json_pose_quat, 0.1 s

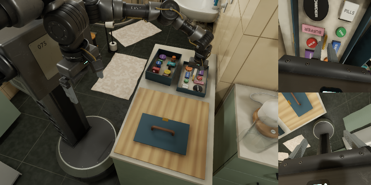R 371 -109 460, 0 0 -100, 0 -100 0, 110. L 585 558 53, 0 0 -100, -98 -21 0, 17. Camera 692 -347 868, -32 56 -77, 86 51 0
{"right": {"position": [0.371, -0.109, 0.460], "rotation": [0.000, 1.000, 0.001, 0.000], "gripper": 0.110}, "left": {"position": [0.585, 0.558, 0.053], "rotation": [0.001, 0.776, -0.630, 0.000], "gripper": 0.017}}

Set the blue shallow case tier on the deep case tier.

{"left": {"position": [0.585, 0.558, 0.049]}}
